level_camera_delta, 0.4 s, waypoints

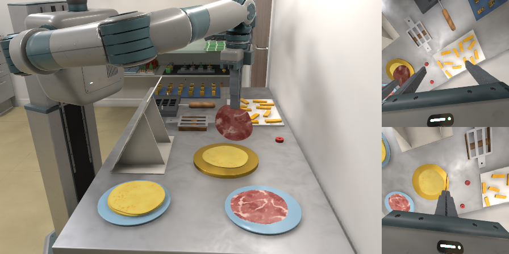R 123 325 891, 0 100 0, 46 0 89, 2. L 176 257 1140, 0 100 0, 46 0 89, 128. Camera 478, -1 41 91, 100 2 0

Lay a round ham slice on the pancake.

R465584421521500489502 L500500500500500500500
